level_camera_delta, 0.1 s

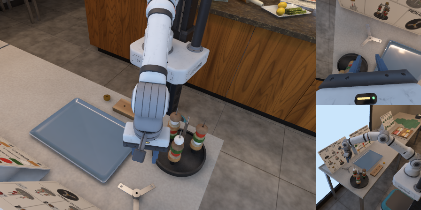R 17 534 333, 0 100 1, -100 0 9, 42. Base. Camera 708, 7 70 71, 99 -10 0

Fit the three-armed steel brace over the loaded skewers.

R490542478499491501500 B500500500
